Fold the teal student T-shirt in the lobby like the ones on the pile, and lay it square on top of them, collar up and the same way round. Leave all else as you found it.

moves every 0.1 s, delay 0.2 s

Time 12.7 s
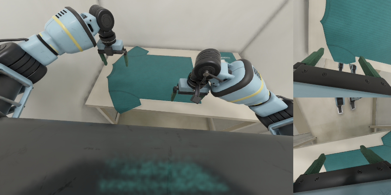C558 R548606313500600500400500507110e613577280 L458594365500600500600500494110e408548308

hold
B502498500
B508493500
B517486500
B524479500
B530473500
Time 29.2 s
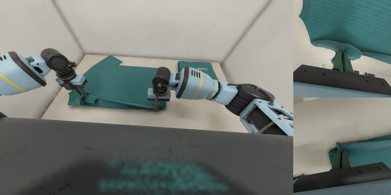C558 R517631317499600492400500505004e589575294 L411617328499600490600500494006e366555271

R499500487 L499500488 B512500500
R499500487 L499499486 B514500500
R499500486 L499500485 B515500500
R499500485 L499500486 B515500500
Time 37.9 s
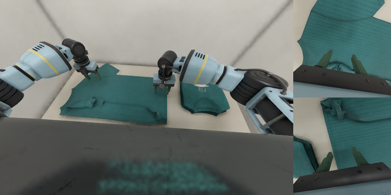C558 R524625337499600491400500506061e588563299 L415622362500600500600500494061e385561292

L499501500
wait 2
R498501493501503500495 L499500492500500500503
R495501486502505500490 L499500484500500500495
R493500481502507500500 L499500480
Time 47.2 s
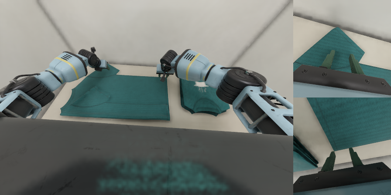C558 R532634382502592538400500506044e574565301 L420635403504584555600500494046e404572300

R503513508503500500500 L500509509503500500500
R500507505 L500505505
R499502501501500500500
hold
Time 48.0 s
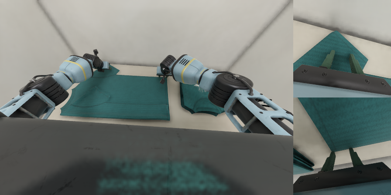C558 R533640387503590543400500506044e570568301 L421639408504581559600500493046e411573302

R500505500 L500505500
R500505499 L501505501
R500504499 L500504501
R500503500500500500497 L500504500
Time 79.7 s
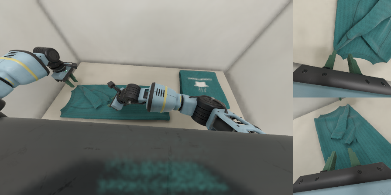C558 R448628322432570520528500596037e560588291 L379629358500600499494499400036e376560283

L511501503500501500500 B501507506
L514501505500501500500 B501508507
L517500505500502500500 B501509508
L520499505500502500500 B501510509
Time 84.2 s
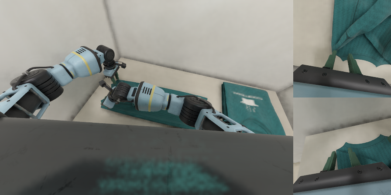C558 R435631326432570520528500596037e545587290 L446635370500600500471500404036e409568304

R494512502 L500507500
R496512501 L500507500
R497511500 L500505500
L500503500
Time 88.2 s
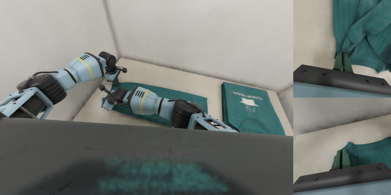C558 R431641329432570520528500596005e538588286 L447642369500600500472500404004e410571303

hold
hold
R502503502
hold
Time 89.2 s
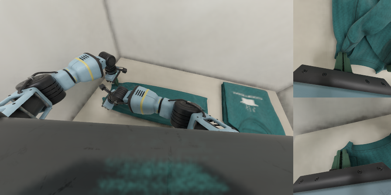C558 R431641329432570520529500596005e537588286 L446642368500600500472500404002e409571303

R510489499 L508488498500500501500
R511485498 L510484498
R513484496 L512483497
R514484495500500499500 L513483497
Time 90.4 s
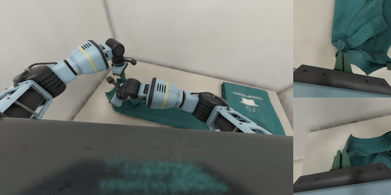C558 R451620324433571521529499596005e563585293 L465621363499600500472499404002e413564307

R517483495 L516483496500500502500
R516485496 L516483497500500502500e511489506
R514486496 L515486497500500502500
R513487496 L513487497501500502500
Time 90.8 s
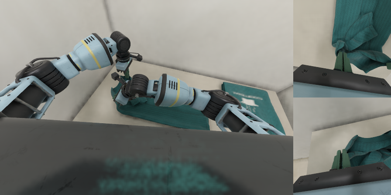C558 R459612322433571521529499596005e571582294 L473613362497600500472499404002e418560309

R511489497 L511489497
R509491498 L509491497500500501500
R505495499 L505495498
hold
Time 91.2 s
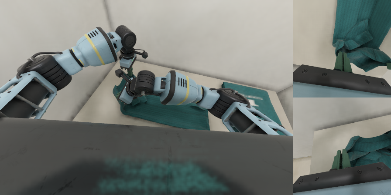C558 R464607320433571521529499596005e576580295 L478608360495600501472499404002e421558310

hold
hold
hold
hold
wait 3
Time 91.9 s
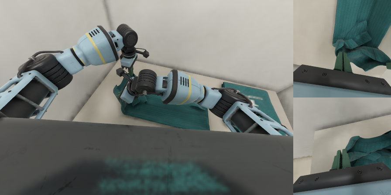C558 R465607320433571521529499596005e576580295 L478608360495600501472499404002e422557310

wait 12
R503495497 L505496500
R506490494 L509491499501500501500
R508487492 L511488498
R509486492 L512488497500500501500
R511484491e512491501 L514486498500500501500
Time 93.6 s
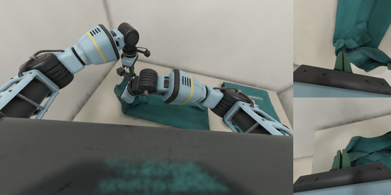C558 R466604319433571521529499596005e578579295 L481605360494600502472500404002e424556311

R513483490e513490501 L516485498
R514482490e514491501 L517484497500500501500
R516482489 L518484496500500502500
R517481489 L519482496
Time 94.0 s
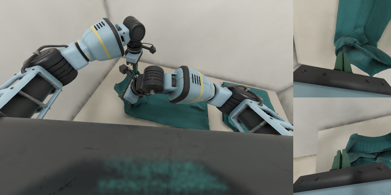C558 R472597315433571521529499596005e584576295 L487599359493600502472499404002e430553312

R518481489 L520482496501500502500
R519481490 L521482495
R520480490 L521482495500500502500e520482501
R521480489 L521482495500500502500e520477500
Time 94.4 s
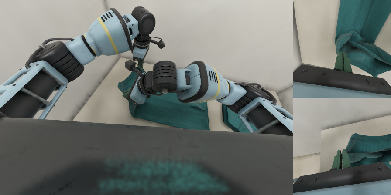C558 R479589310433571521529499596005e591572295 L496591357490599502472500404002e439548313

R522481490 L521483495501500502500e521481499
R521484491 L522486495
R521489492 L522490495500500501500
R521491493 L521491495500500501500
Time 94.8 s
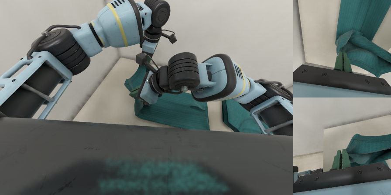C558 R489580306433571521529499596005e599567293 L505583355487599503472499404002e448540313

R520493493 L520493495
R519495493 L519495496
R518497494 L518496496
R516498495 L516498496
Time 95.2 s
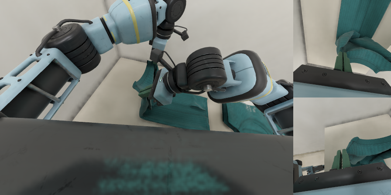C558 R498576302433571521529499596005e607565289 L514580352486599503472499404002e458538311

R513499496 L514499497
R508500497 L508499498
hold
hold
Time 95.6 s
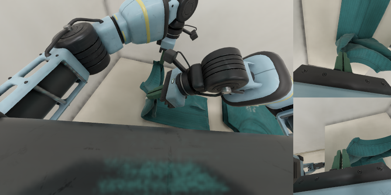C558 R504575300433571521529499596005e613565285 L521579351486599503472499404002e463537309

hold
hold
hold
hold
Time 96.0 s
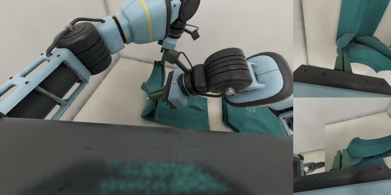C558 R505576300433571521529499596005e613565285 L521579351486599503472499404002e463537309

hold
hold
hold
hold
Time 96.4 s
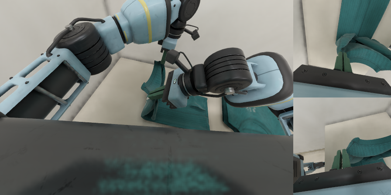C558 R505576300433571521529499596005e613565285 L521579351486599503472499404002e463537309

hold
hold
hold
hold
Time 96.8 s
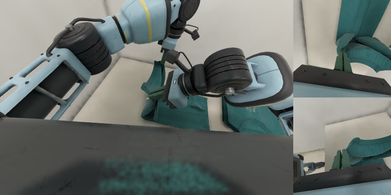C558 R505576300433571521529499596005e613565285 L521579351486599503472499404002e463537309

hold
hold
hold
hold
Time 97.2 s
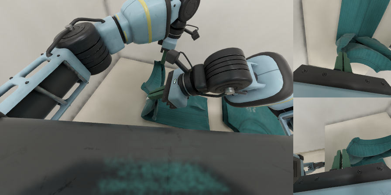C558 R505576300433571521529499596005e613565285 L521579351486599503472499404002e463537309

hold
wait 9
R499499500 L499500500
R497499500 L496500501 B500498498
R494500500500499500500 L492500501500499500500 B500497495
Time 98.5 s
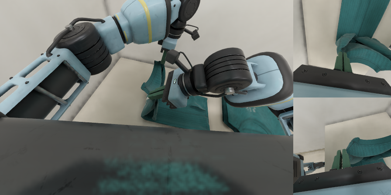C558 R505576300433571521529499596005e613565285 L521579351486599503472499404002e463537309

R492500500500498500500 L489500501500498500500 B501495493
R488500500500498500500e490498508 L485500501500498500500 B501494491
R485500500500498500500 L482500501500498500500 B501492489
R483500500500497500500 L479500500500497500500 B500491487
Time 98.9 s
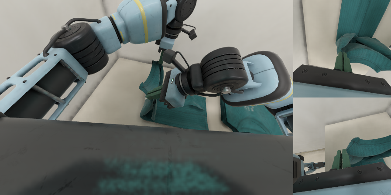C558 R502575300433572520527499596005e610564287 L517579351486599503474500403002e458538311

R482500499500497501500 L476500500500497501500 B500490485
R479500498500497501500 L472500500499497501500e471500503 B501489483
R477500498500496500500 L470500501499496500500 B502488482
R475500499500496500500 L468500501500496500500 B501486481
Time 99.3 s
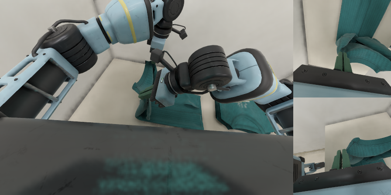C558 R494575300432571517523499597005e603565292 L507579351486599503478500403002e448539314

R473500498500496500500 L466500499500496500500 B501485479
R473499496500496500500 L465499497500496500500 B501485478
R472499496500495500500 L463500497499495500500 B501485477
R471500496500495500500 L461501498499495500500 B501485477
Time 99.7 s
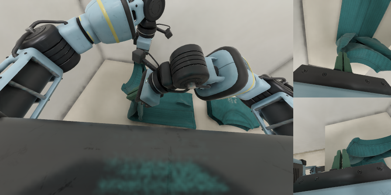C558 R482576299431571512517499599005e591565297 L492579351486599502484500401002e433540314

R471500495500496500500 L462500497500495500500 B501484477
R471500494500496500500 L463499496500495500500e466499492 B502484477
R472500494500495501500 L464500495500496501500 B502484477
R472500494500495501500 L464500495500496500500 B501485477
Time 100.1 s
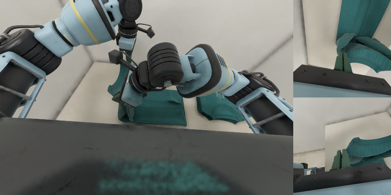C558 R469576297431572507510499599005e579564300 L476579350486599501492500400002e418542311

R473500493500496500500 L464501494499495500500 B501485478
R474499493501496500500 L465499493499495500500 B501486479
R476500494501496500500 L468500493500496500500 B501487480
R478500494500496500500 L471500494500497500500 B501487482
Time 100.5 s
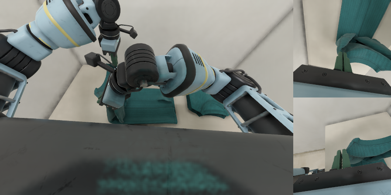C558 R457576294430571502503499600005e567564302 L460579348486599500499499400002e404543307

R479499493500497500500 L473500494500497500500 B501488483
R482499494500497500500 L476500494499497501500 B501489485
R484500494500497500500 L479500494499497501500 B501491486
R486500495500498501500 L482500495500497500500 B501492488
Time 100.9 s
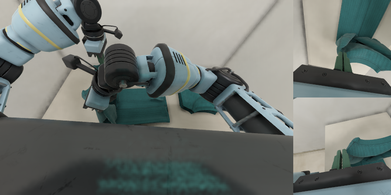C558 R447576291430572499497499600005e557563302 L447579345486599499504500400002e394544301

R488500496500498501500 L485500496 B500494490
R491500497 L489500497500499500500 B500495493
R494500498 L492499498500499500500 B500497495
R497500499 L496500499 B500498498
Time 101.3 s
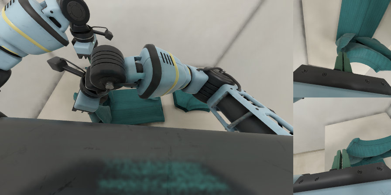C558 R442576289430571496494499600005e552562301 L439579343486599498507499400002e389544297

L498500500
hold
hold
hold
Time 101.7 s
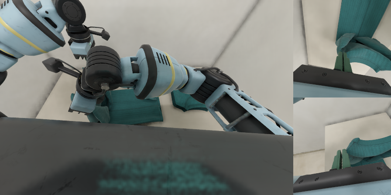C558 R440576289430571496494499600005e551562302 L438579342486599498508499400002e387544296

hold
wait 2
R506502501 L506501500e504495503
R513503502500500501500 L513503501500500501500e508490506
R518504502500500502500 L518504502500500502500e511488508
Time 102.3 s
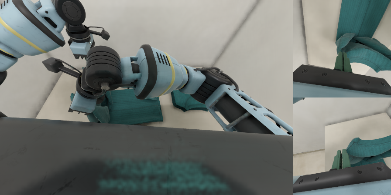C558 R441576289430571496494499600005e552563302 L438579342486599498508499400002e388544297

R520506502 L520505501500500502500e513489509
R521508503499500501500 L520506501500500502500e514489509
R522509503499499502500 L521507502500500502500e517489510
R523510503500499502500 L523508502500500502500e519489510
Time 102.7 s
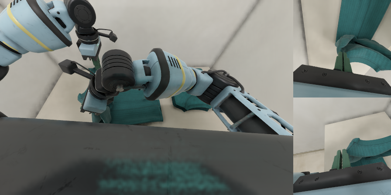C558 R449578290428570496494499600005e561567301 L446581343483598498508499400002e393538301

R524511502500500502500 L524510502500501502500e520490510
R525513501499500502500 L523512502500501502500e521497511
R525516501499500502500 L523514502500500503500e522504511
R524517502500500502500 L523516503500500503500e523506510
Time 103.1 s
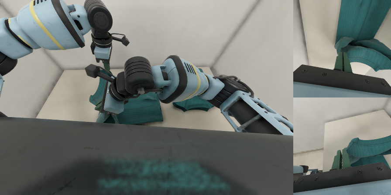C558 R459583291426567496493499600005e574572299 L456586344479598498507499400002e402535306

R524519503500500502500 L523519502500500502500
R524522503500500502500 L523522502500500502500
R524524502500500502500 L523523502500500503500
R525524502500499502500 L523523503500500503500
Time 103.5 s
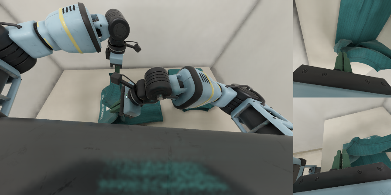C558 R470591292424565495493499600005e587578293 L466593345476597498507500400002e413539310

R525524502500499502500 L523523503500500503500
R524524502499500502500 L523522502
R522523502499500502500 L522522502500500502500
R521522502500500502500 L521521502
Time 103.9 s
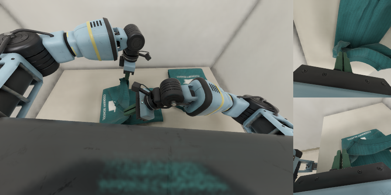C558 R481601293422562495493499600005e600584284 L476604346471596497508499400002e425544313

R521522502 L521521502500501501500
R520521502500500501500 L520520502501501501500
R519520502500500502500 L518520502501500501500
R517519501 L517519502500500501500e523507499
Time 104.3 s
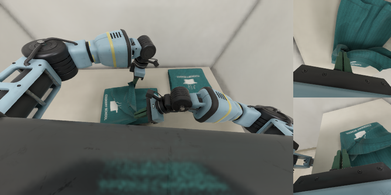C558 R490611294420560495493499600004e609586276 L486613347469595497507499400002e436550313

R516519501 L516518502500500501500
R514517501500500501500 L514515502500500501500
R513516501e510498490 L512514501500500501500
R512515501499500501500 L511514501
